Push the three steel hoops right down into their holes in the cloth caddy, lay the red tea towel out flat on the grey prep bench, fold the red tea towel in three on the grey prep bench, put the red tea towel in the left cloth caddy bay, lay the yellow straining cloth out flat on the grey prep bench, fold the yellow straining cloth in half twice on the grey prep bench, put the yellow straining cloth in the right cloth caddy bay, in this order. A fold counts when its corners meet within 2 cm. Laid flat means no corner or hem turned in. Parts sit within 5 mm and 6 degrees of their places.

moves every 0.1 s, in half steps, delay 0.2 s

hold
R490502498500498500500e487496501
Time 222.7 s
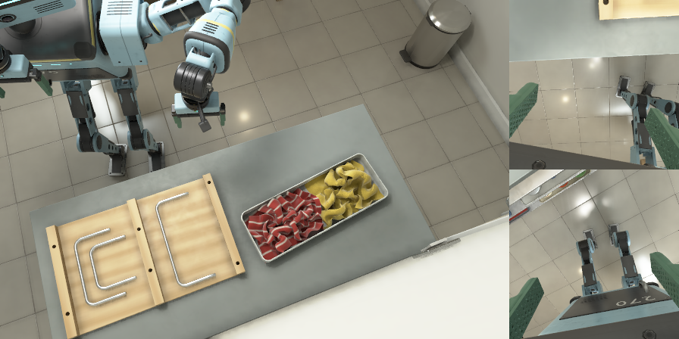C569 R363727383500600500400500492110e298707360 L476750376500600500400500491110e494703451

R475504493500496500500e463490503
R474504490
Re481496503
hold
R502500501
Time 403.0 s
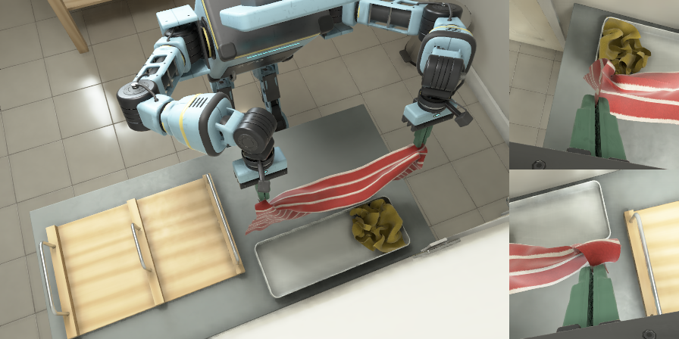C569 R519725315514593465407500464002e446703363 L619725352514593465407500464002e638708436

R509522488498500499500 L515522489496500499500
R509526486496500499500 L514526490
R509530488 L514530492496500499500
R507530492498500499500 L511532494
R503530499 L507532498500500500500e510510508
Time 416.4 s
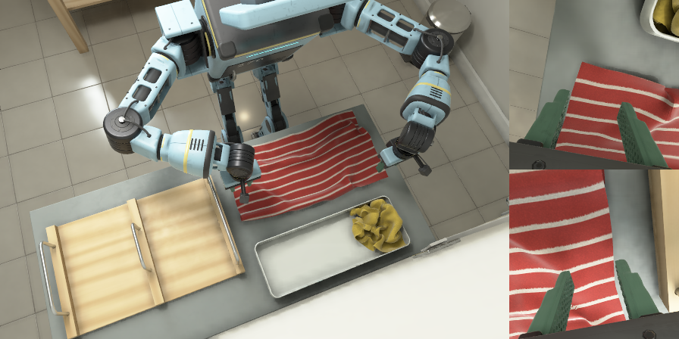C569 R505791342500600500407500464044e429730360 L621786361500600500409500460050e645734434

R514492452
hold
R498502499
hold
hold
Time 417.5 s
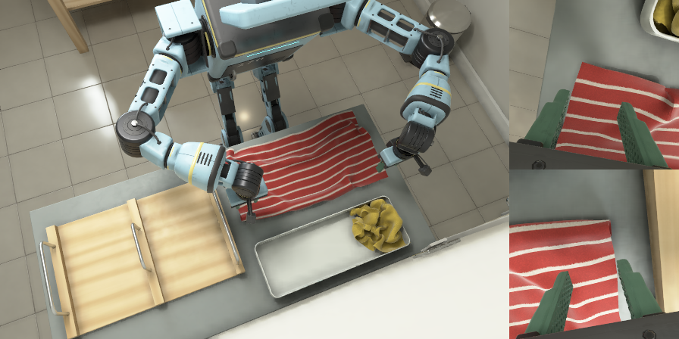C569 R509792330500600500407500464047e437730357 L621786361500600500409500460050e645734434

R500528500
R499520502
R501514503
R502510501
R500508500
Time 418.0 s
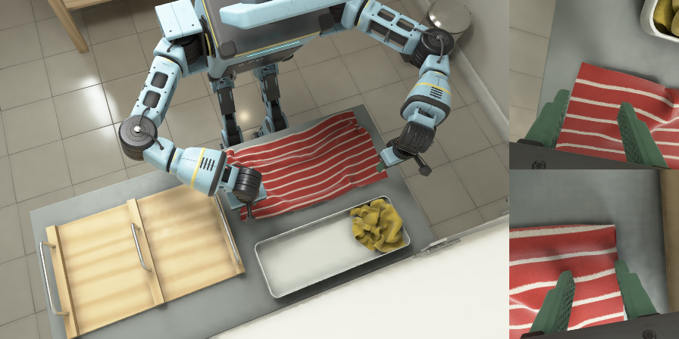C569 R509801330500600500407500464042e437735357 L621786361500600500409500460050e645734434

hold
hold
R500502500502500501495
hold
hold
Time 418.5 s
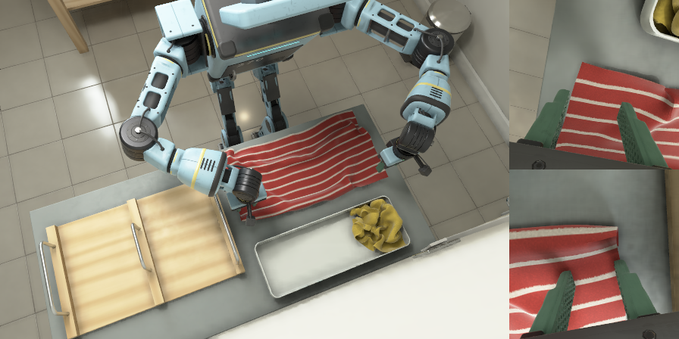C569 R509803330500600500407500464042e437735356 L621786361500600500409500460050e645734434

hold
R500502500500500500495
hold
hold
hold
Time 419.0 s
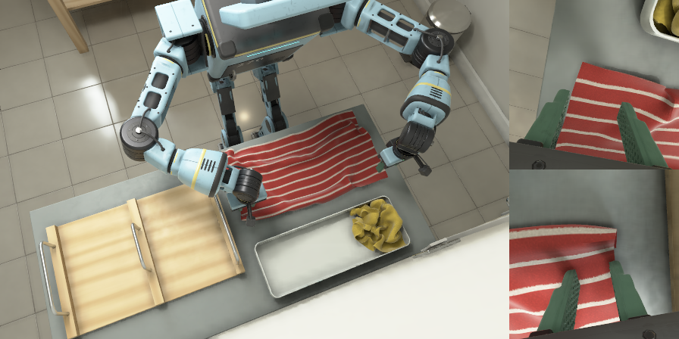C569 R509803330500600500407500464032e438736356 L621786361500600500409500460050e645734434

R500502500500500500495
hold
R500502500500500500495
hold
R500502500501500498494
hold
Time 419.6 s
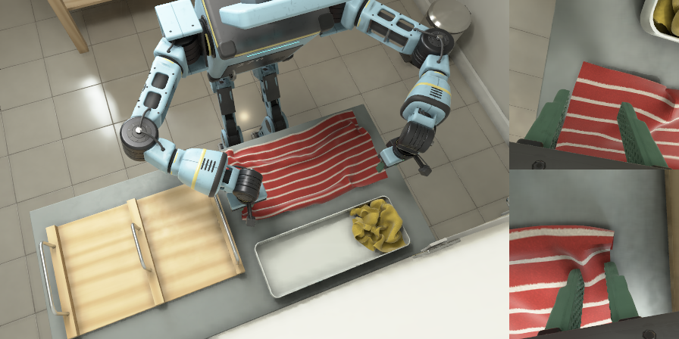C569 R509803330499600500407500464023e438736356 L621786361500600500409500460050e645734434

hold
R500502500500500500495
hold
R500502500500500500496
hold
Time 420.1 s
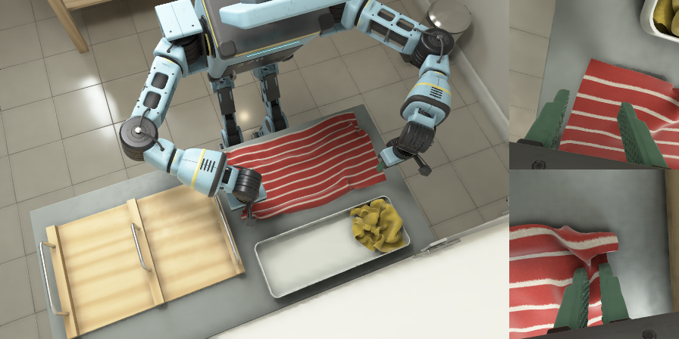C569 R509803330500600500407500464013e437736356 L621786361500600500409500460050e645734434

R500502500500500500495
hold
hold
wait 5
R500490500
R500478500
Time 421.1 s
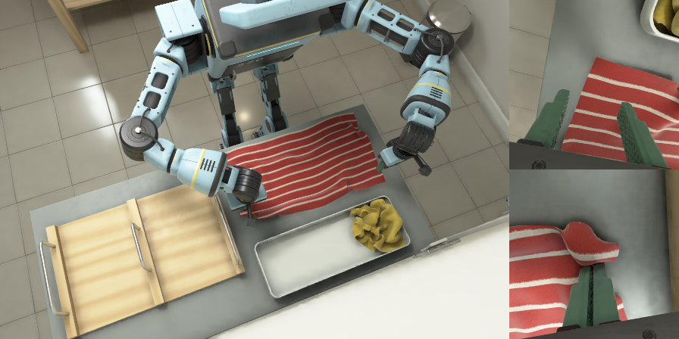C569 R509803330500600500407500464002e437736356 L621786361500600500409500460050e645734434

R500464500
R500456500
R500450500
R499450502e499468504
R499456504
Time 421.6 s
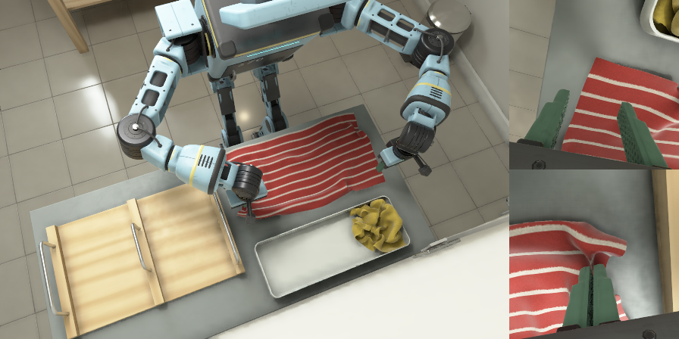C569 R509796330500600500407500464002e437733357 L621786361500600500409500460050e645734434

R499468504
R499484504
hold
hold
hold
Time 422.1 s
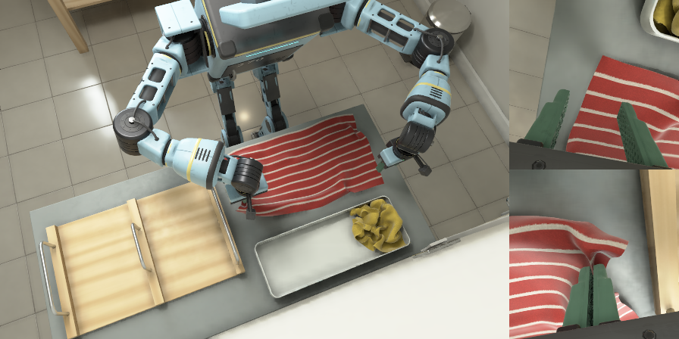C569 R509786331500600500407500464002e436727358 L621786361500600500409500460050e645734434

hold
R503482497
R507466494
R511460494
R510468497
R506480502
R500494511
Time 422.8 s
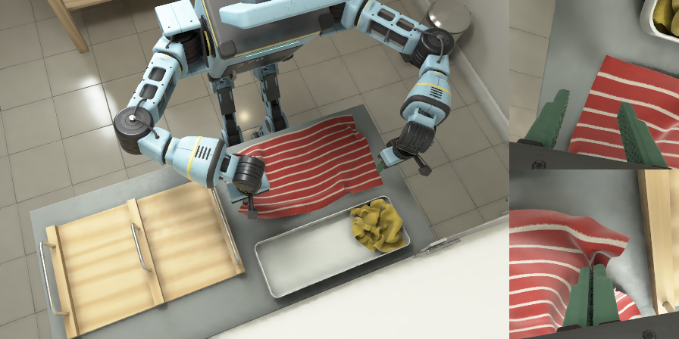C569 R510780330500600500407500464002e438725358 L621786361500600500409500460050e645734434

R494510521
R489522530
R485534533
R484538530
R486538527
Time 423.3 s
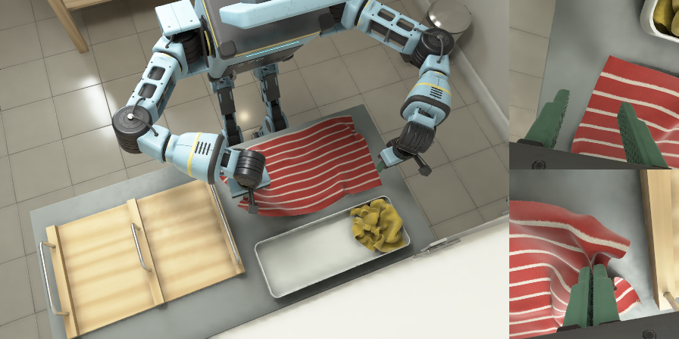C569 R510780334500600500407500464002e436725358 L621786361500600500409500460050e645734434

R487534523
R492522514
hold
hold
hold
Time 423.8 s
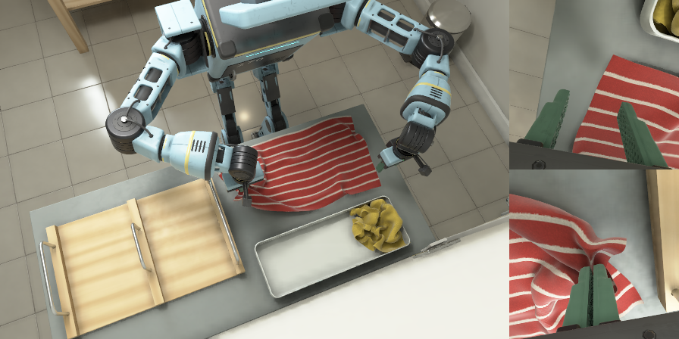C569 R506789341500600500407500464002e431729359 L621786361500600500409500460050e645734434

hold
R500508496485500494500
R501516492470500489500
R501522492466500487500e472502511
R501522492466500487500
R500522494466500487500 L500500500
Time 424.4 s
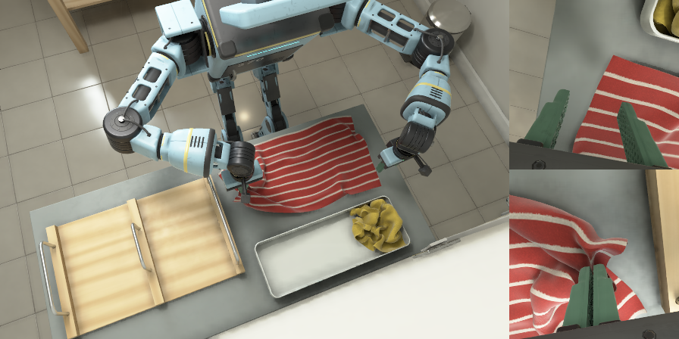C569 R506791340504599489407500464002e428730360 L621786361500600500409500460050e645734434

R499524502470500489500
R498522512479500492500
R493520519489500496500
R491518522501500498500
R493516523509500504500
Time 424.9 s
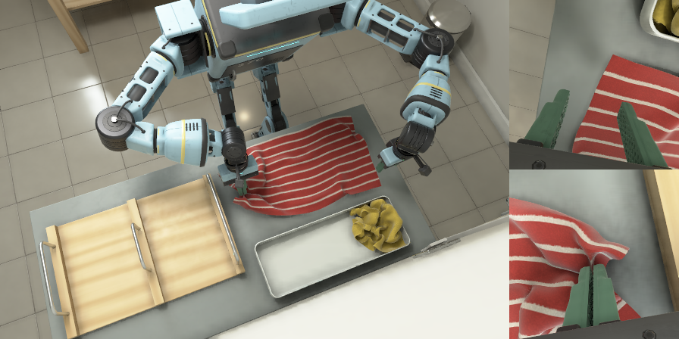C569 R506796339514592464407500464002e422733362 L621786361500600500409500460050e645734434

R493512523521500508500
R492510521526500510514
R493506512522500509510
R494502504517500506518
R494500500513500505500
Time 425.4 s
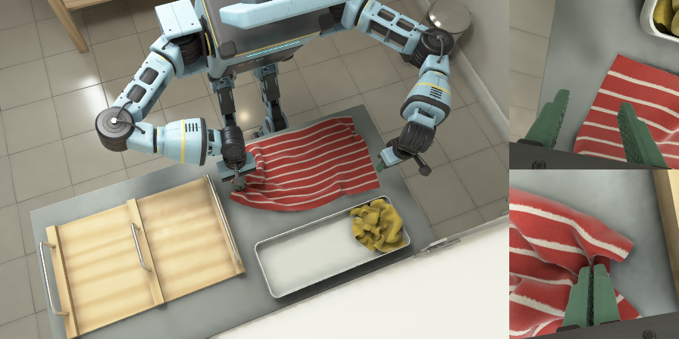C569 R504801345511595471407500464003e422734362 L621786361500600500409500460050e645734434

R494498498509500504528
R495496496509500504500
R495490496513500505506
R499478497515500506500
R502464494515500506500e519476495
